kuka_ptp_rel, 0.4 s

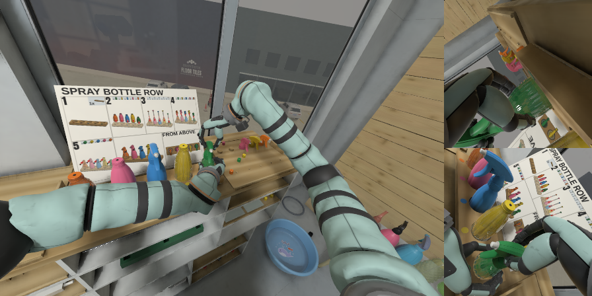R joints 71 67 -18 98 119 -106 33, 581 -257 150, 0 0 -100, 75 66 0, 20, tips 13 24 104, 17 53 104, 4 61 105. L joints 113 6 -91 75 26 -58 37, 587 -262 70, 96 -3 -29, 3 100 1, 40, tips 11 -12 104, 12 -67 105, 3 -62 105. Torso joints 131. Base. Head -31 19. Camera 226 -51 415, 68 -49 -55, -50 -85 15

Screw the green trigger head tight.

R: PTP_REL {A1 -0.31, A2 -0.03, A3 0.44, A4 1.31, A5 -1.95, A6 -0.47, A7 4.22}
R: GRIP(7.6)
R: SET_thumb({thumb_x -0.2, thumb_y -3.5, thumb_z 1.2})
R: SET_index({index_x 0.2, index_y 0.3, index_z 0.9})
R: SET_middle({middle_x -0.3, middle_y -0.9, middle_z 0.6})
L: PTP_REL {A1 0.15, A2 0.09, A3 0.06, A4 0.12, A5 0.14, A6 -0.07, A7 -0.06}
L: GRIP(25.1)
